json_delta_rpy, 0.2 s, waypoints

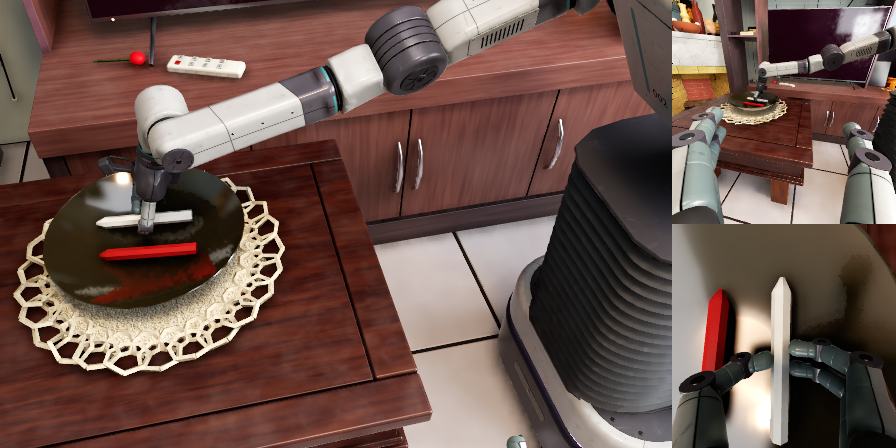R 950 -280 31, 34 -5 -94, 0 -100 6, 13, tips 0 -18 129, 12 13 130, -12 12 130. L 630 350 246, 19 -98 -7, -98 -19 -1, 126, tips 0 75 145, 12 -74 147, -12 -74 147. Camera 783 539 815, -15 -67 -72, -98 22 0

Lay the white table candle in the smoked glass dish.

{"right": {"position": {"x": -1.8, "y": -1.3, "z": -5.3}, "rotation": {"roll": -0.1, "pitch": 0.4, "yaw": -0.1}, "grip": 0.00, "thumb": {"thumb_x": 0.0, "thumb_y": 5.1, "thumb_z": -2.0}, "index": {"index_x": 0.0, "index_y": -3.5, "index_z": -1.5}, "middle": {"middle_x": 0.0, "middle_y": -3.0, "middle_z": -1.5}}, "left": {"position": {"x": 0.3, "y": -0.1, "z": 0.6}}}
